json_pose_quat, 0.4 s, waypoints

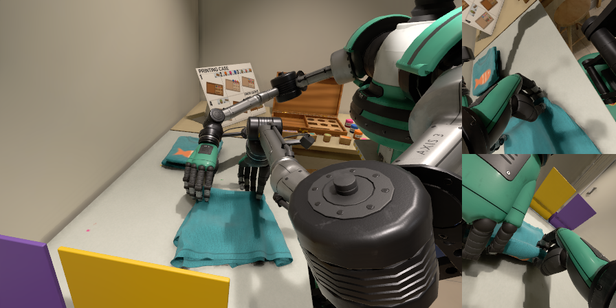R 465 104 43, -3 34 -94, -8 94 34, 12, tips 16 37 123, 21 64 125, 4 65 125, -13 65 122, -28 65 110. L 330 62 43, -5 22 -97, -21 95 23, 11, tips 15 -37 123, 21 -62 125, 4 -63 125, -13 -64 123, -29 -66 110. Base. Camera 307 592 438, 17 -87 -47, -98 -22 5
{"right": {"position": [0.465, 0.104, 0.043], "rotation": [0.007, 0.040, -0.985, -0.171], "gripper": 0.012, "thumb": [0.016, 0.037, 0.123], "index": [0.021, 0.064, 0.125], "middle": [0.004, 0.065, 0.125], "ring": [-0.013, 0.065, 0.122], "little": [-0.028, 0.065, 0.110]}, "left": {"position": [0.330, 0.062, 0.043], "rotation": [0.013, 0.108, -0.987, -0.115], "gripper": 0.011, "thumb": [0.015, -0.037, 0.123], "index": [0.021, -0.062, 0.125], "middle": [0.004, -0.063, 0.125], "ring": [-0.013, -0.064, 0.123], "little": [-0.029, -0.066, 0.110]}, "base": [0.000, 0.000, 0.000]}

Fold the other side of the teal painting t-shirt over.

{"right": {"position": [0.486, 0.132, 0.100], "rotation": [-0.005, -0.060, -0.995, -0.081], "gripper": 0.041, "thumb": [0.015, 0.019, 0.124], "index": [0.021, 0.075, 0.125], "middle": [0.003, 0.075, 0.125], "ring": [-0.013, 0.074, 0.121], "little": [-0.028, 0.077, 0.109]}, "left": {"position": [0.336, 0.090, 0.093], "rotation": [0.004, 0.068, -0.997, -0.035], "gripper": 0.041, "thumb": [0.015, -0.018, 0.124], "index": [0.021, -0.075, 0.125], "middle": [0.004, -0.075, 0.125], "ring": [-0.013, -0.075, 0.121], "little": [-0.027, -0.077, 0.109]}}
